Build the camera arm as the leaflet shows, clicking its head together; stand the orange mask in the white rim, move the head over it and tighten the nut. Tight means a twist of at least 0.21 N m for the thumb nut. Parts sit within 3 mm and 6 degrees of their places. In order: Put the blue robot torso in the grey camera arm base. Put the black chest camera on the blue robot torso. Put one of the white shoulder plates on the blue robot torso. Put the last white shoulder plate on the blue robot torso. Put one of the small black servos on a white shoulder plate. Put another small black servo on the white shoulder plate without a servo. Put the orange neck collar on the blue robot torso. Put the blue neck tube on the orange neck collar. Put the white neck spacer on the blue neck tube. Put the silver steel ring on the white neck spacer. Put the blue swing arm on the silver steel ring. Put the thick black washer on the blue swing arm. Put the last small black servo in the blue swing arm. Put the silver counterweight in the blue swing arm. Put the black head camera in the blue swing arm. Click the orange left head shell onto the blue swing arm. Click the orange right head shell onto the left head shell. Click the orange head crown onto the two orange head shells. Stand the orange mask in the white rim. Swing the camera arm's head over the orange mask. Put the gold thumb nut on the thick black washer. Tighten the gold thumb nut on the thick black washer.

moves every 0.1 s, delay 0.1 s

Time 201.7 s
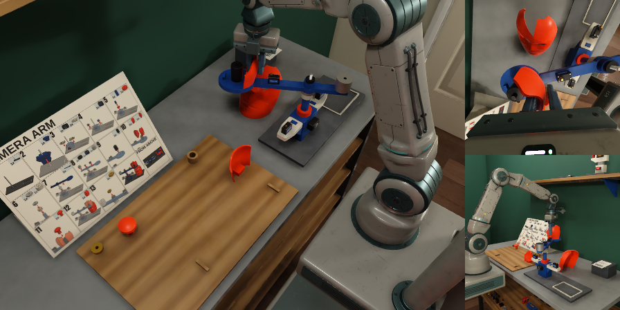C551 R516677469503600500596497471020e562592401

R493464482500502500500
R487483465500505500500
R482505453500507500500
R481519450500508501504
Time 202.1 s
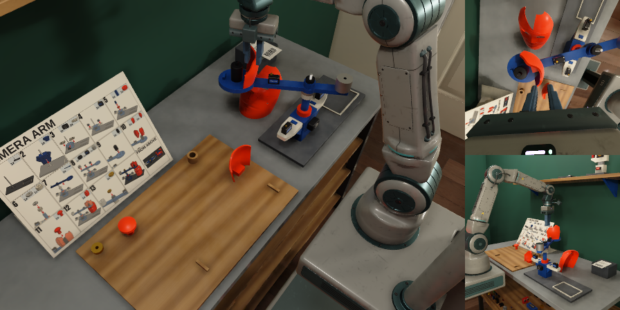C551 R512666460502600500594498466020e566589395

R481527449500508501500
R482529449500508501497
R482530452500508501500
R484533457500507501500
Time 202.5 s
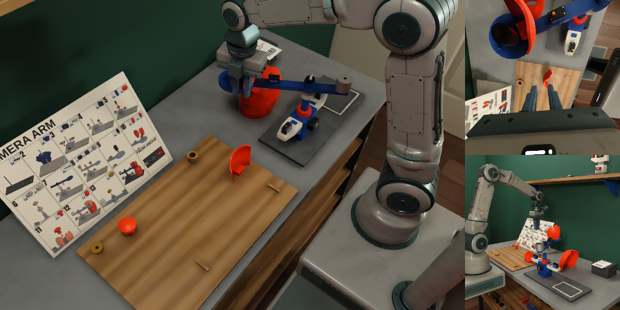C551 R505676439501600500590499456021e568587388

R488539469500505501500
R493545481500503501500
R498547492
R500546497
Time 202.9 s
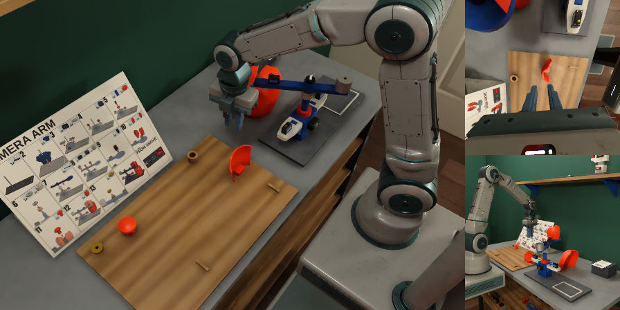C551 R500693428500600500587500450021e564588387

R500538500
R500528500
R500514500500500500500
R501505500
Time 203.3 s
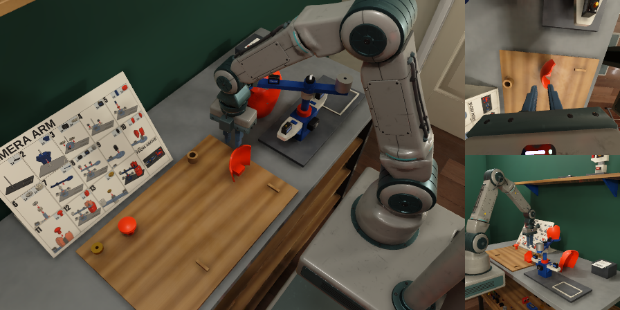C551 R500707427500600500587500450021e556591390

hold
hold
R499508500
R497517501
R498526501
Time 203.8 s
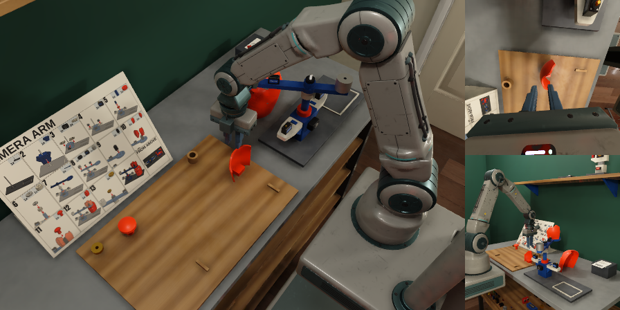C551 R500708428500600500587500450021e555592390

R499528501500499500500
R501530500
R500530500500500500500
R500530500
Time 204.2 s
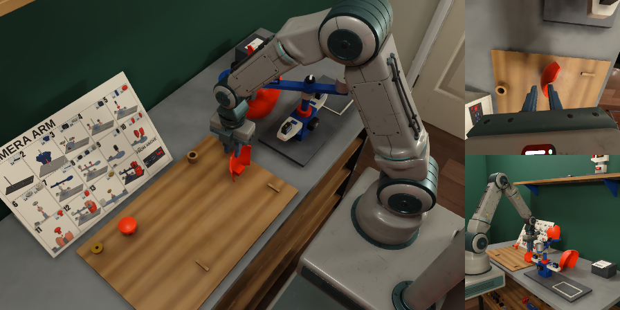C551 R499720428500600500587500451021e548596394

R500527500
R500522500
R500515500
R500508500
